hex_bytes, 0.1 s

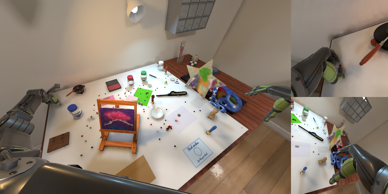R 468 324 245, 1 98 18, -1 -18 98, 96, tips 15 -12 123, 21 106 124, 4 106 125, -13 107 122, -28 104 102. L -670 593 470, 8 99 9, 79 0 -62, 9, tips 18 -30 106, 18 -64 108, 6 -43 75, -10 -40 66, -21 -39 60. Base. Head 10 48. Camera 592, 0 74 67, 100 0 0

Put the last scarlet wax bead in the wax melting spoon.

8008008008008008000008008008008008008008008008008008008008008008007FB80980B800800800E7F800800800800800800800800800800800800800800800800800800800800
